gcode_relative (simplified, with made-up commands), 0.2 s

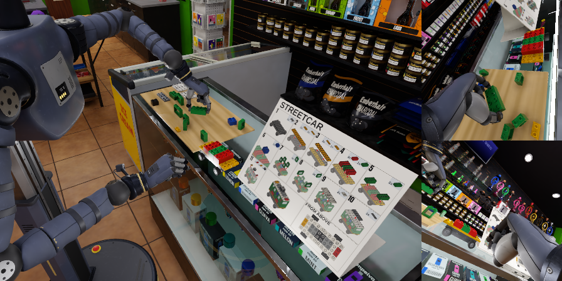R 452 -50 74, 78 37 -50, 45 21 87, 0, tips 21 44 80, 18 47 124, 6 43 74, -10 40 66, -22 39 60. L 490 292 97, -1 -1 -100, -97 25 1, 39, tips 15 -10 125, 15 -83 126, 6 -45 62, -10 -43 56, -22 -42 51. Base. Camera 511 -748 674, 2 82 -58, 100 -3 0

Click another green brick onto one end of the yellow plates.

T2 G91 G1 X4.1 Y-24.1 Z1.5 A0.2 B0.1 C8.4 S24.0
